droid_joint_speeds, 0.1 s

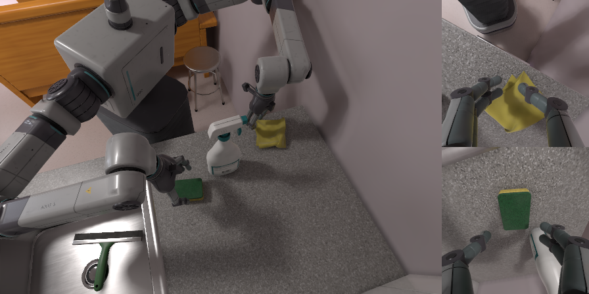R joints 125 85 -95 121 -79 84 94, 475 -298 1002, 25 21 -95, -56 83 4, 81, tips 0 -50 145, 12 49 147, -12 48 147. L joints 127 21 -110 84 -68 87 128, 562 40 959, -3 8 -100, 33 94 6, 25, tips 0 13 145, 12 -30 147, -12 -29 147. Torso joints 163. Camera 663 -423 1602, -23 41 -88, 88 47 -1

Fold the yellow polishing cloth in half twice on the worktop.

[0.00, 0.00, 0.00, 0.00, 0.00, 0.00, 0.00, 0.35, 0.000, 0.000, 0.000, 0.000, 0.000, 0.000, 0.000, 0.000, 0.000, -0.04, 0.04, 0.02, 0.00, -0.02, 0.00, -0.28, 0.75, 0.000, 0.000, 0.000, 0.000, -0.020, 0.000, 0.000, -0.020, 0.000, 0.000]
